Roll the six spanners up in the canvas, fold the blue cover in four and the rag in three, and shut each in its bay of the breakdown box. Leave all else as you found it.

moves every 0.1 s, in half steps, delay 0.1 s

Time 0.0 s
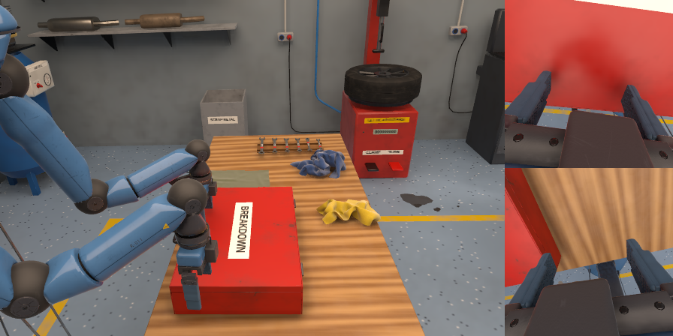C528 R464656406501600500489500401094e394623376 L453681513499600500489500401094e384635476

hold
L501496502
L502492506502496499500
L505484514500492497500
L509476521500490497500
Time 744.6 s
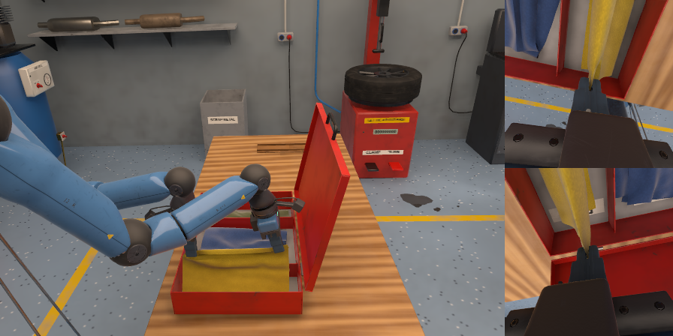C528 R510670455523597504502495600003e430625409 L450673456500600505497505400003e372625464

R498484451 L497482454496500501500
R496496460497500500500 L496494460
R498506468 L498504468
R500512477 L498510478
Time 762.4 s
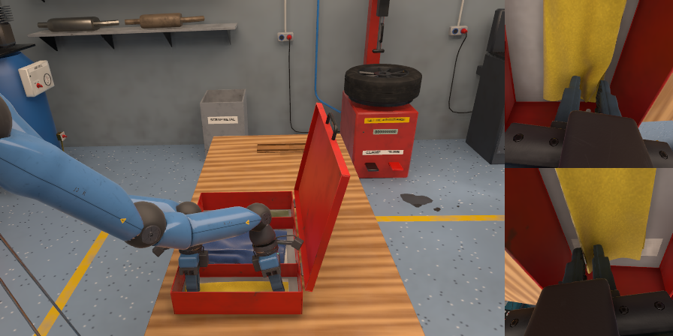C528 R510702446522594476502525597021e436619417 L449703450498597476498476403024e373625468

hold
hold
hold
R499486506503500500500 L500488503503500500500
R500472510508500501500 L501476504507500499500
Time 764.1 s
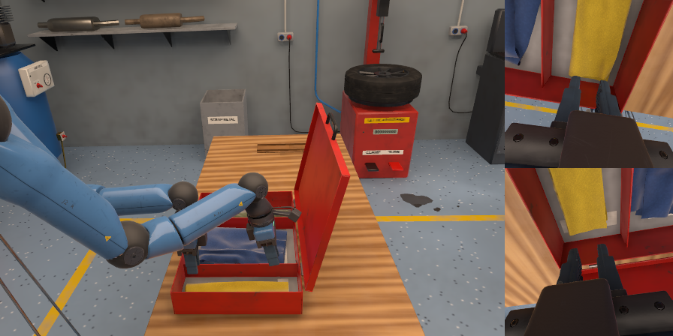C528 R507678454520598499502500600024e428626409 L451685455499600500498500400024e372626465

hold
hold
R494482502503508498500 L493482508499496498504
R488464504506514495504 L488464517500492497500
R485450507509518493500 L484456528500490497500
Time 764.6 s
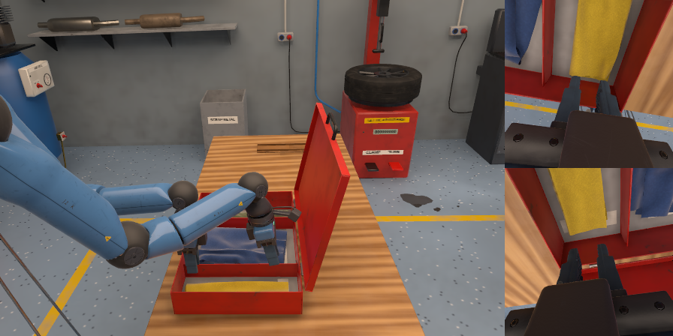C528 R506676454520598500504499600024e428626409 L450683456500600500499500400024e371626465

R483440511512522493500 L481450540500488497500
R483430514514526492500 L478452553503486498500
R485424517515528491505 L476458564503484498500
R489420519515530491500 L475466572502484496500
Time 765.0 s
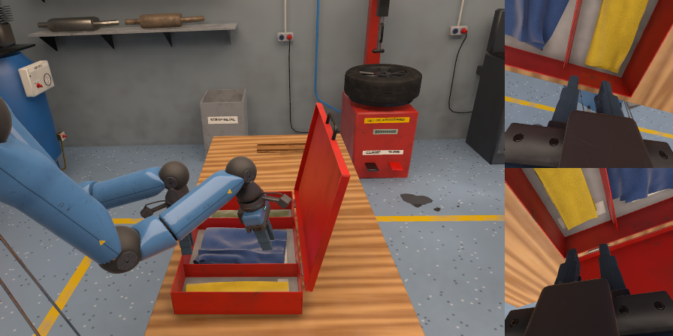C528 R503663456527596505521489597028e424628408 L446673464502600501508501400028e366629468

R492420522515530491497 L476472577502484496500
R496420524515530491500 L474476581502482496504
R498420527515530491500 L472478585502482496503
R501422530514528489500 L468484586503484498500
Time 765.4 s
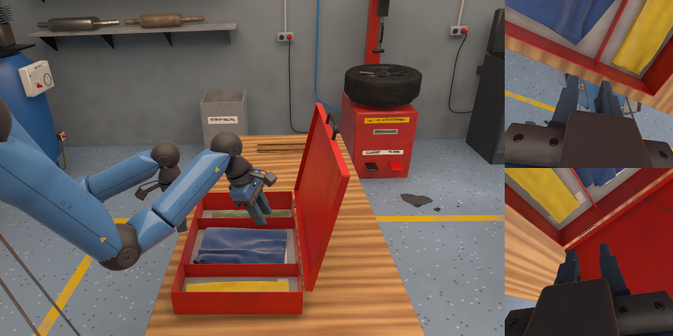C528 R501643461537592510543473586025e424627412 L440665484506600503523501403028e360631475

R506424534516528488500 L464486584503484498504
R507424535517530489500 L460488582504484495500
R510422535515530491500 L459492580504484495500
R517422535515530491500 L460494579502484496500
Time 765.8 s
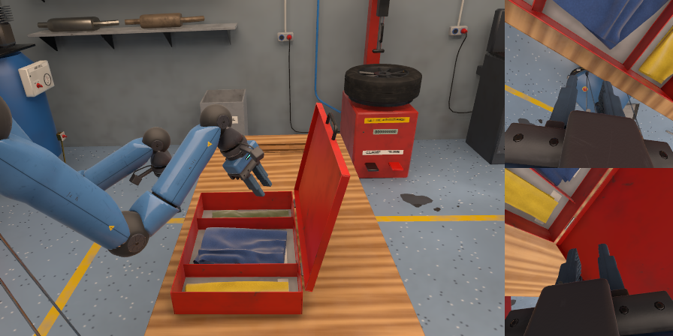C528 R502626469547587511559459570026e428622420 L431662503509599506535502406031e354633479

R521430530515526491505 L462498572503484498500
R514458517508516494500 L478500543502490499500
R505486506 L494500512500496500504
hold
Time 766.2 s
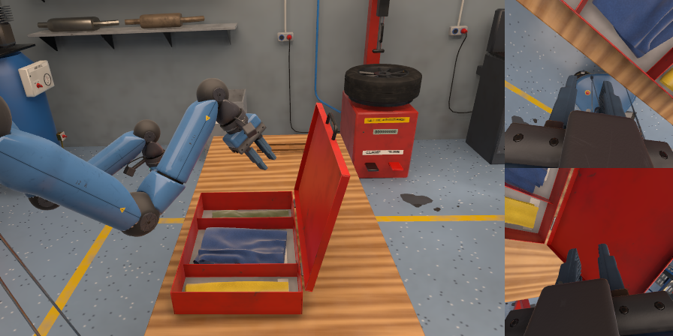C528 R505614474553584510566451556026e431617425 L425662515510599507543502410032e351634481

L500498497503500500497
R500500497502500499497
hold
hold
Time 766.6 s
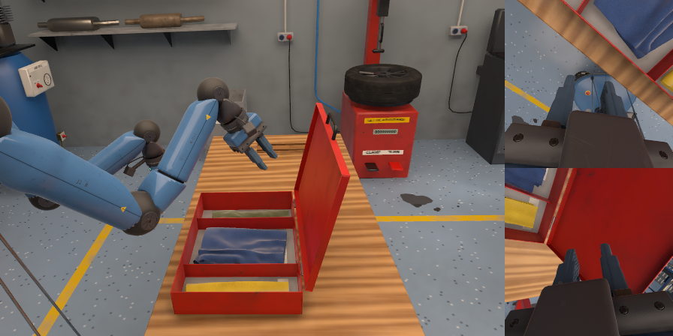C528 R505614474554584511566450556031e431617425 L425662515510599508544503410036e351634481

hold
hold
R512470516506512495500 L481500535500494497500
R524440534514524492500 L460502569502486496500
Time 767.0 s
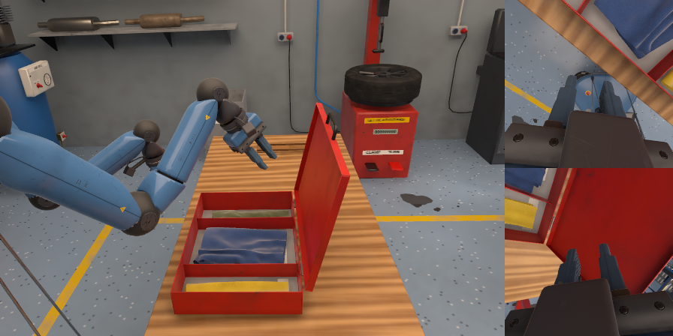C528 R505614474554584511566450556028e431617425 L425662515510599508544503410033e351634481

R532430544515530491500 L451506581502484496500
R537434547514530489500 L450510579502484496504
R543442545516530488500 L449510575502482496500
R548448539517530489504 L450512569502482496505
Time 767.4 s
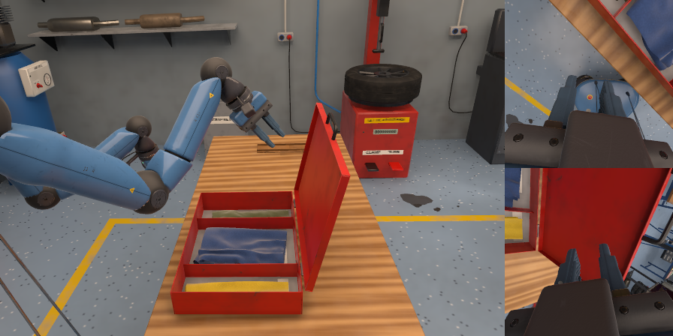C528 R512600483562578507572440535028e436607435 L415663531512599510554502416033e346635484

R555452535517528489500 L448514563502484496500
R563456535517528489500 L443516557502484496500
R570468534514526489500 L435518553504484495500
R573480535511522491500 L430522550505484496500
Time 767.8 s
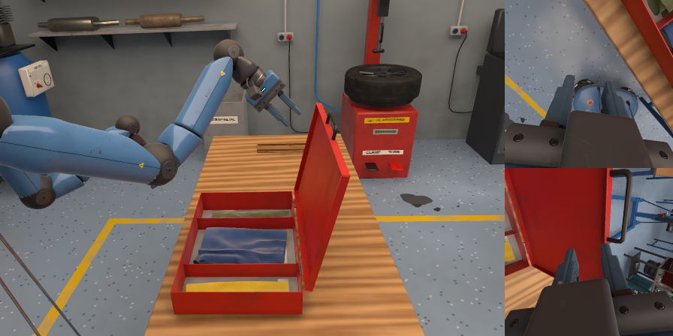C528 R525589492569573502572432510032e442594443 L403667546514598513565500424038e341635485

R565492531506512495500 L434522542503484498500
R554500524 L441518531502488499505
R541508514502500499503 L454514523502490499500
R532510505 L468512515502492499500
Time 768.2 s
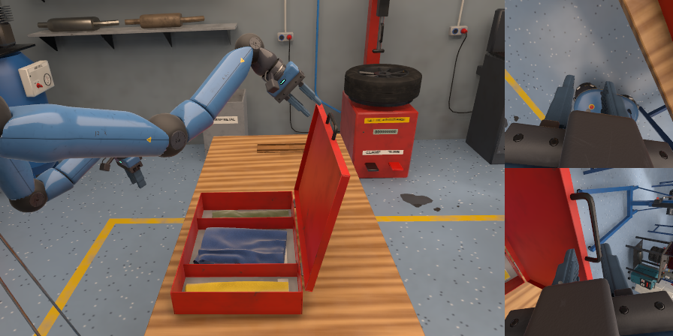C528 R539587499571570498570429499032e448580447 L389671555515598516573500431038e335637483

R518506501 L482506506502496499500
R506502501 L494502502502498499497
R500500500500498500495 L499500498500500500500
hold
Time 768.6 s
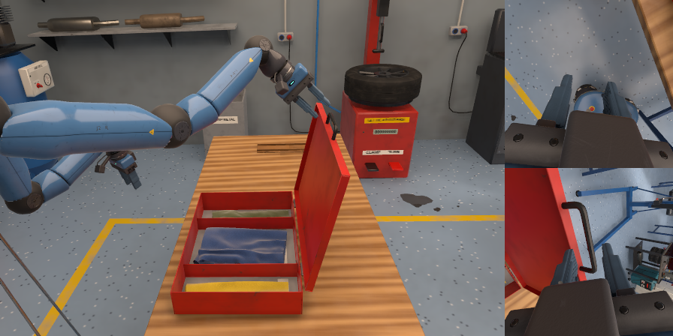C528 R544588500572570498570428499035e450576447 L384673557516597518575499434043e333637482

L500498500
R500500500500500500505
hold
hold
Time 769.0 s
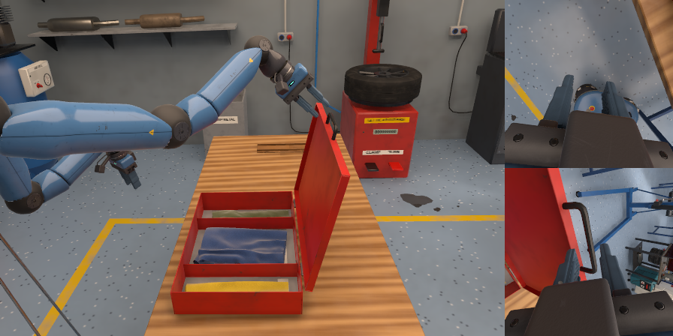C528 R544588500572570499570428499030e450576447 L384673557516597517575499434040e334637482

hold
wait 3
R512510499500500500497
R525520496500500500494
R532528495 L500500500
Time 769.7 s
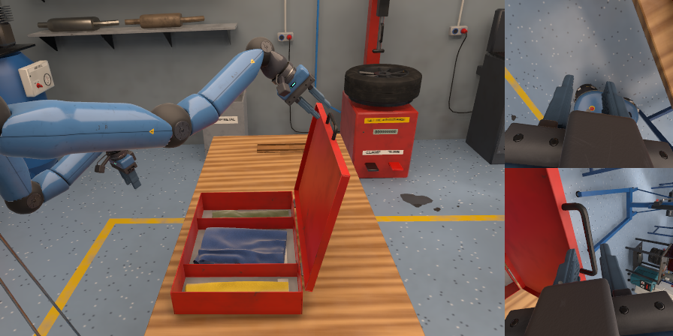C528 R545590500572570498570428499030e451575447 L384673557516597517575499434040e334637482

R533532497
R528528501
R522520503
R516514501
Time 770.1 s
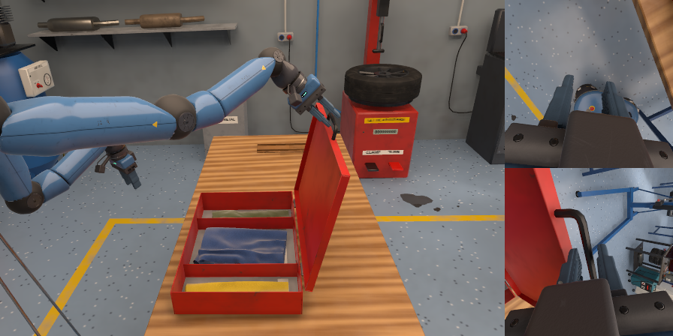C528 R553597500571570498570429499024e454569446 L384673557516597517575500434040e334637482

R509506498
R504502499
hold
hold
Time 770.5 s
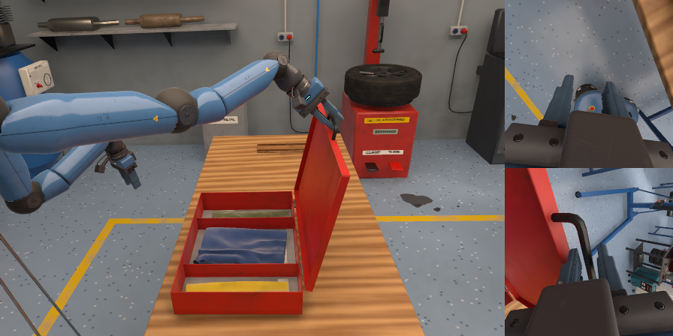C528 R554598500572570499570428499024e455567446 L384673557516597517575499434040e334637482

hold
R497500500500500500495
hold
hold
R500498500
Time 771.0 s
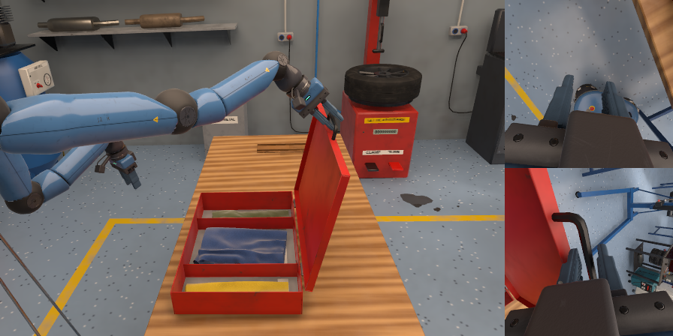C528 R554598500572570499570428499024e455567446 L384673557516597517575500434040e334637482

hold
R500498500500500500495
hold
R500500500500500500496
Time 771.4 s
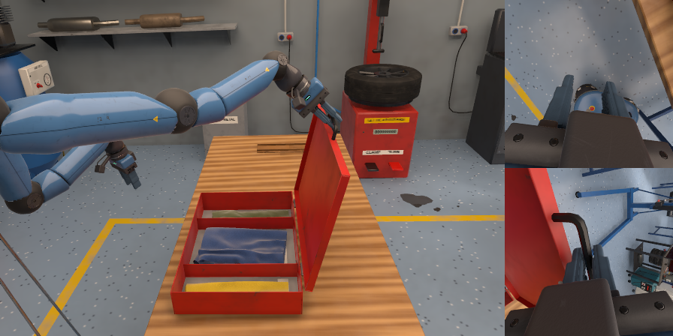C528 R554598500572570499570428499014e455567446 L384673557516597517575500434040e334637482

hold
R499500498500500500497
hold
hold
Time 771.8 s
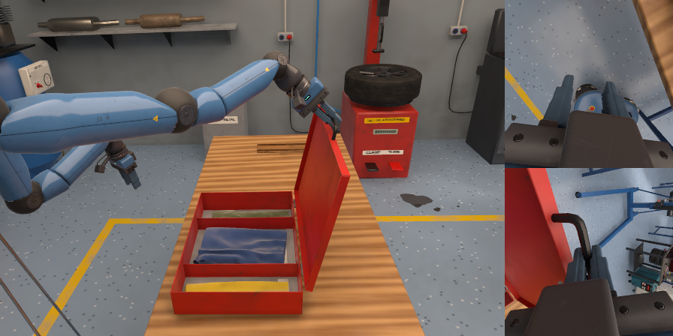C528 R554598500572570499570428499010e455567446 L384673557516597517575499434040e334637482

hold
hold
R492498499
R483494498
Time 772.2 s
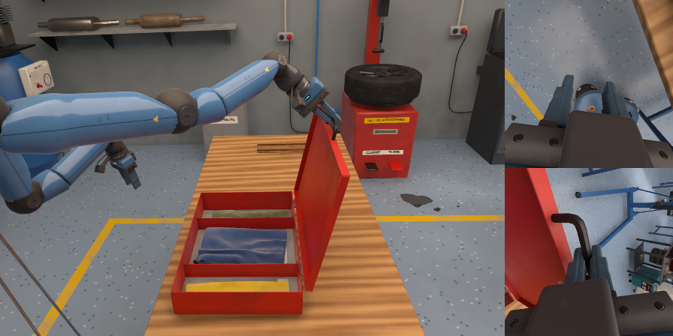C528 R554598500572570499570428498010e455567446 L384673557516597517575500434040e334637482

R472492499
R462492499
R447492501
R436494502
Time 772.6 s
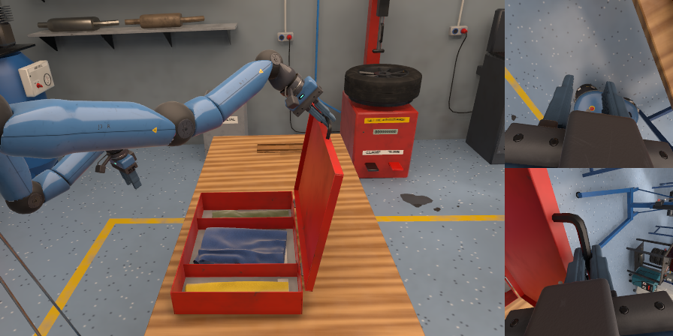C528 R549597500572570499570428498010e452575446 L384673557516597517575500434040e334637482

R428498502
R426500502
R424502501
R426504502
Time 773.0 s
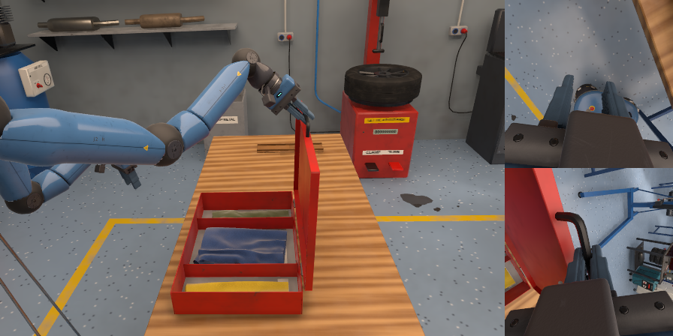C528 R534595501572569499569428498010e444588446 L384673557516597517575499434040e334637482

R426508502
R425510505
R425514505
R425516505
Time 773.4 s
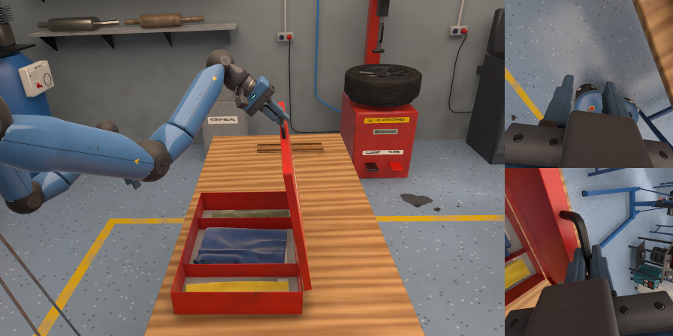C528 R517596501572569499569428498010e435597446 L384673557516597517575499434040e334637482

R427516507
R431518506
R431524506
R431532506
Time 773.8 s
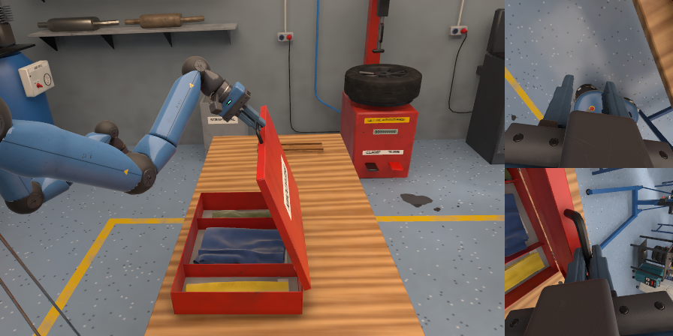C528 R501600502572570499570428498010e426604446 L384673557516597517575500434040e334637482

R431536506498500504500
R434538506499500506500
R435540505499498508500
R437540504500498510500
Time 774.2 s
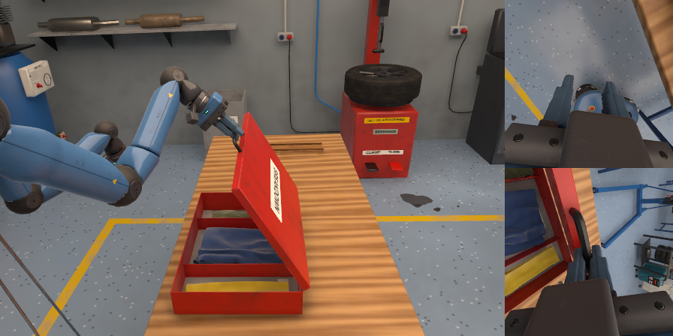C528 R485607503571571499571429498010e417611443 L384673557516597517575499434040e334637482

R438542502499500511500
R441544503497500510500
R443546501499498508500
R443550501499498511500
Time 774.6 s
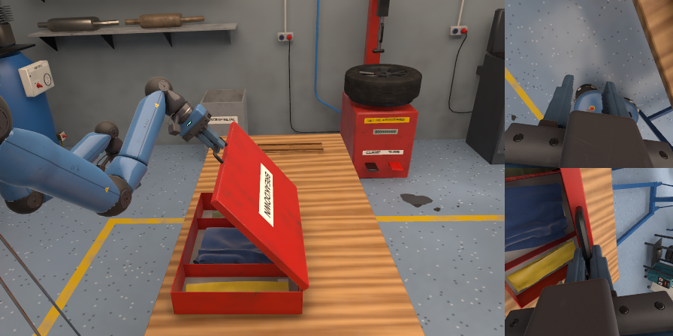C528 R471617503566576499576434498010e410616441 L384673557516597517575499434040e334637482

R444552500499500511500
R447552501497500510500
R449552499497498510500
R449556499499498511500
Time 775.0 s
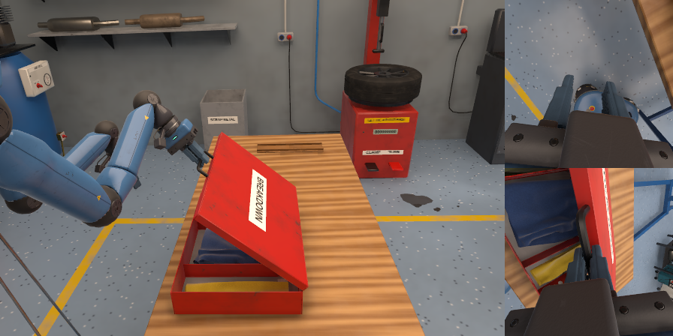C528 R458628504560580499580440498010e405620437 L384673557516597517575499434040e334637482

R448560498499500511500
R449560497497500510500
R454560496497498510500
R457562493499498511500
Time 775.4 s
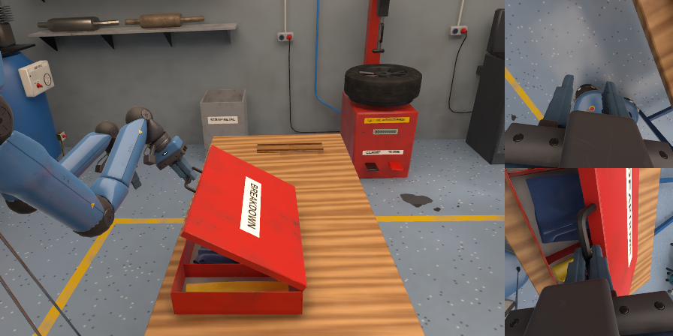C528 R446644504553585499585447498010e400624431 L384673558516597517575499434040e334637482

R459564494499498511500
R462568494497500510500
R465570494497500510500
R469572493499498511500
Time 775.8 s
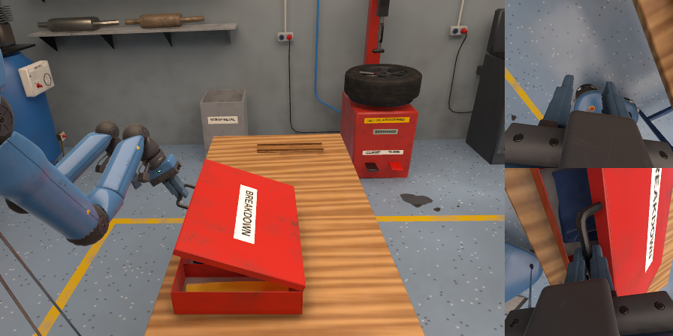C528 R439658505547588500588453497010e398626428 L384673558516597517575499434040e334637482

R474570492499498511500
R479564493499498508500
R485554491498498507500
R491544492498500507500
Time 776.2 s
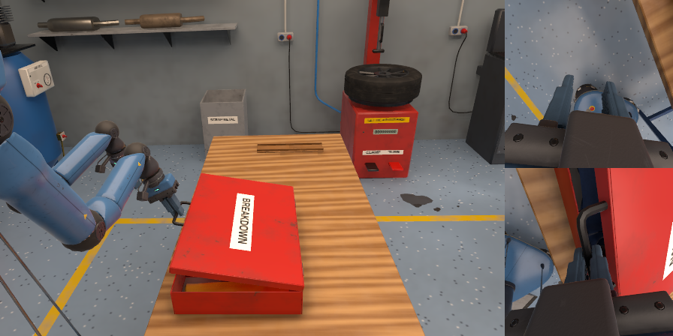C528 R434675505541591501591459497010e397628425 L384673558516597517575499434040e334637482

R493532491496500505500
R495522491
R495510491497498502500
hold
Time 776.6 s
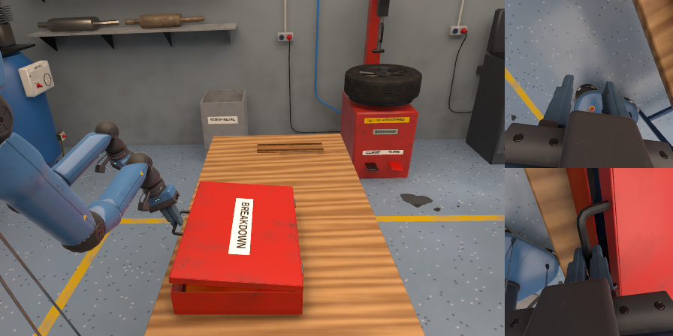C528 R433682505538592501592462497010e398628425 L384673558516597517575499434040e334637482

R498498491
hold
R498500491
R498510491497500502500
R495520491
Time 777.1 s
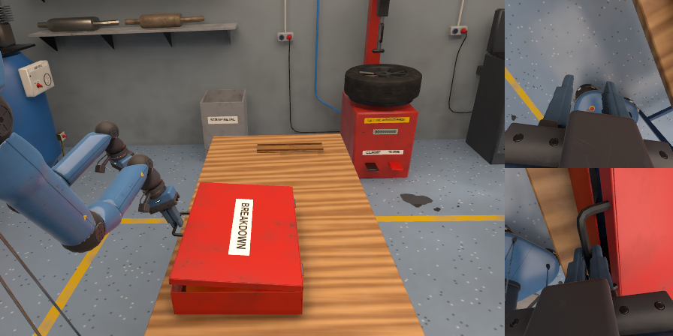C528 R433683505537593501593463497010e398628425 L384673558516597517575499434040e334637482

R497524492498498504500
R497524492
R498520491497500502500
R498516491497500502500
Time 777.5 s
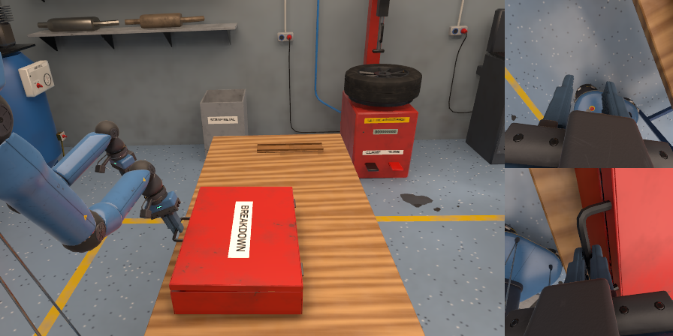C528 R432688504535594501594465497010e398628425 L384673558516597517575499434040e334637482

R498512491
R498510491497498502500
R498512491
R498514491
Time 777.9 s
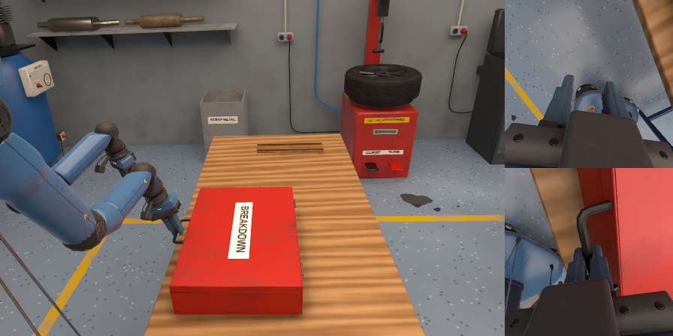C528 R432690504534594501594466497010e398627426 L384673557516597517575499434040e334637482

hold
hold
R498514491497500502516
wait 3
R501502502
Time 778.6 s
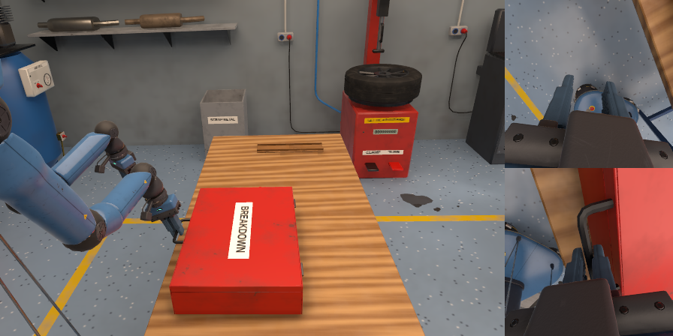C528 R432691503534594500594466498026e398627426 L384673557516597517575499434040e334637482

hold
hold
hold
hold
hold
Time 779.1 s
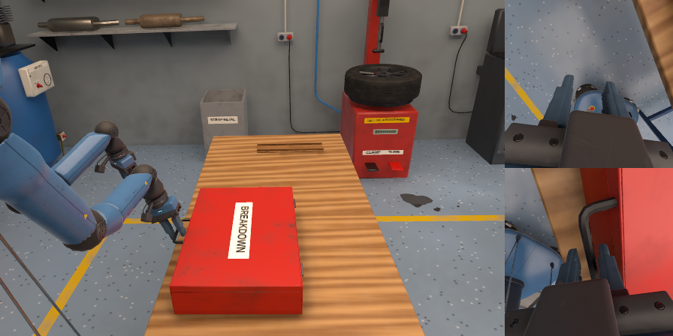C528 R432691504533594500594467498026e398627426 L384673557516597517575499434040e334637482

R496490498
R489476499
R483462498
R477450493
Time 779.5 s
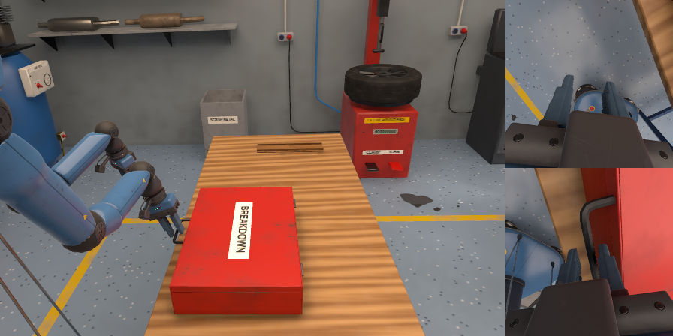C528 R430686503533594500594467498026e397628425 L384673557516597517575500434040e334637482

R469442486500500500504
R466436476
R464436467500500500510
R460440465
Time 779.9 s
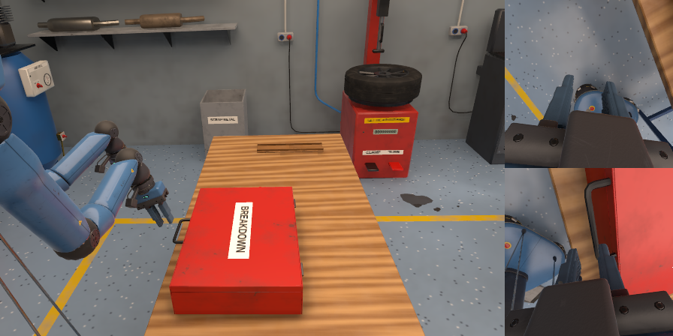C528 R423673498533594501594467498028e395630420 L384673557516597517575499434040e334637482

R463448465497500500513
R467456467
R476466473500500500504
R483474478500500500500
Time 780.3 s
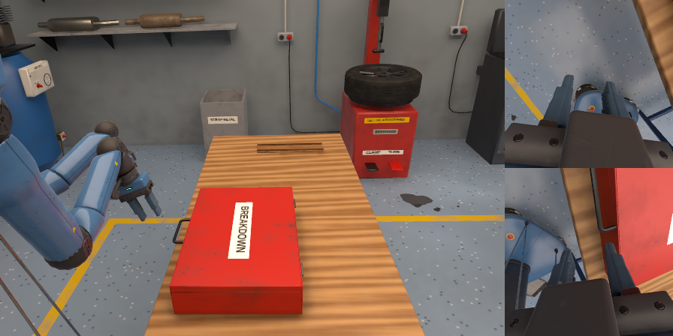C528 R416663492534594500594466498045e393632417 L384673557516597517575499434040e334637482

R488484484
R495494494
hold
hold
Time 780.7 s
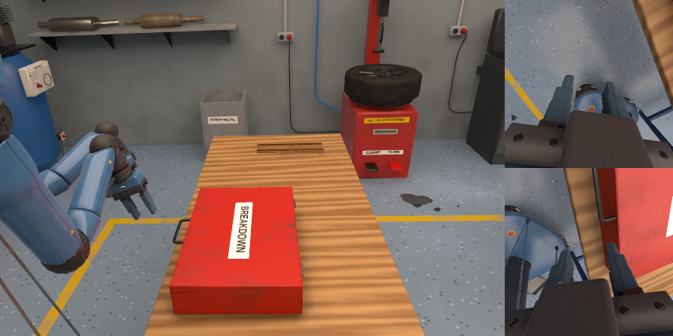C528 R414660489534594500594466498045e392633414 L384673557516597517575500434040e334637482

hold
hold
hold
hold
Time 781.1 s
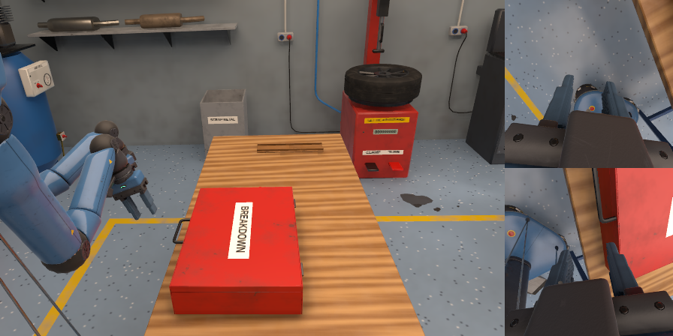C528 R414660489534594500594466498045e392632415 L384673557516597517575499434040e334637482

hold
hold
hold
hold
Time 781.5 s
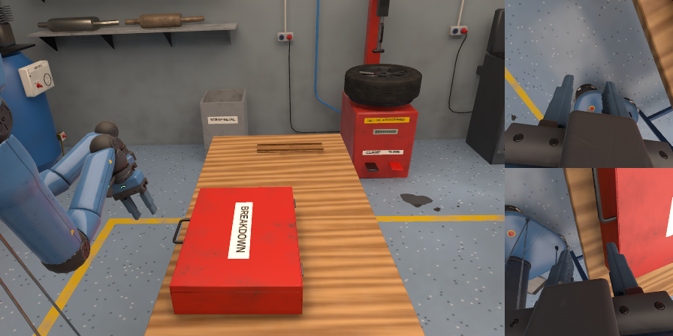C528 R414660489534594500594466498045e392632415 L384673557516597517575499434040e334637482

done
